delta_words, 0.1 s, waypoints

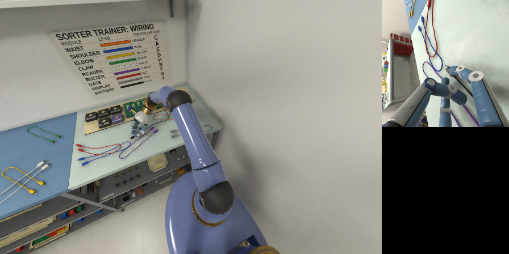R -351 620 467, -56 62 -55, 44 78 44, 26, tips 0 29 102, 15 9 147, -15 9 147. Base. Camera 654, 0 77 64, 100 0 0

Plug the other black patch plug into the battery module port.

R left 6 down 14 near 6 ccw 1 open 1t500499499i500500500m500500500 B500500500
